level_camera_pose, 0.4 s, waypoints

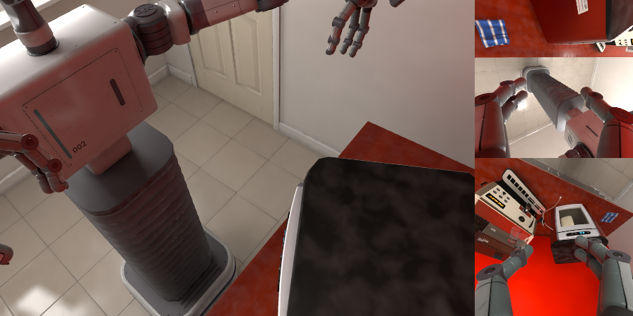R -248 293 174, 44 89 -13, 29 -1 96, 66, tips 0 -42 146, 12 41 147, -12 41 147. L 183 454 647, -33 86 -39, -56 -52 -65, 84, tips 0 51 145, 12 -50 147, -12 -50 147. Camera 1868, -7 78 62, 100 9 0
R438573294544589487529499596066t500500500i500500500m500500500 L546614412467586461444448435084t500500500i500500500m500500500

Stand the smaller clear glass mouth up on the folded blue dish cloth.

R448588269544589487528500596066m500501500 L531599402446554436464416459086t500501500i500499500m500499500
